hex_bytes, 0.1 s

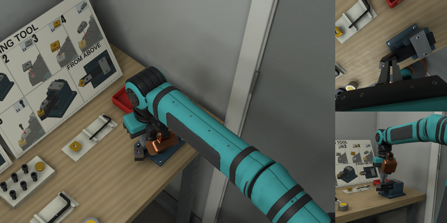R 0 1254 815, 0 100 0, 86 0 51, 8. Camera 1351, 4 81 59, 100 -5 0

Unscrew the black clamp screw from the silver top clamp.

7FB8017FF8008018CEFFF
